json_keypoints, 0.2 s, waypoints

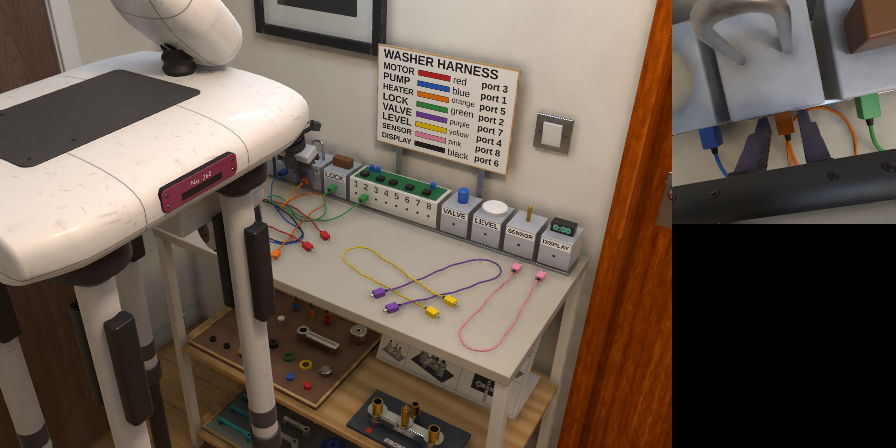R 838 280 51, 36 0 -93, 0 -100 0, 31. Base. Camera -544 -790 965, 70 49 -52, 57 -82 -1
{"arm": {"points": [794.7, 280.1, 162.9, 838.4, 305.8, 51.1, 838.6, 255.0, 51.1]}, "base": [0.0, 0.0, 0.000]}

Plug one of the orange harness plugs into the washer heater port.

{"arm": {"points": [794.2, 280.0, 162.5, 838.3, 306.2, 51.0, 838.5, 254.4, 50.9]}}
